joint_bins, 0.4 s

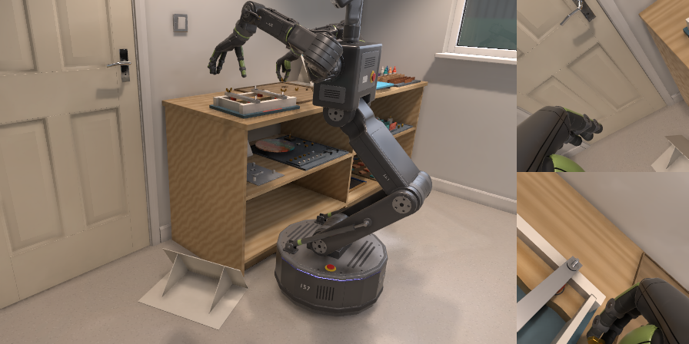R joints 123 53 -111 133 71 -78 88, 416 -180 954, -1 0 -100, 99 -11 -1, 6, tips 15 35 124, 24 54 125, 6 59 125, -11 42 56, -22 42 51. L joints 67 121 -38 126 110 -72 14, 282 432 1057, 0 0 -100, -100 0 0, 96, tips 15 12 123, 21 -106 124, 4 -106 125, -13 -107 122, -28 -104 102. Torso joints 324. Base. Camera -586 1580 1254, 50 -78 -37, -83 -55 3

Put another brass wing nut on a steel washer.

122 60 143 109 139 118 174 0 127 129 128 128 128 128 128 128 128 128 128 128 128 128 128 128 128 127 129 128 129 128 255 128 128 128 128 128 128 128 128 128 128 128 128 128 128 128 129 128 128 128
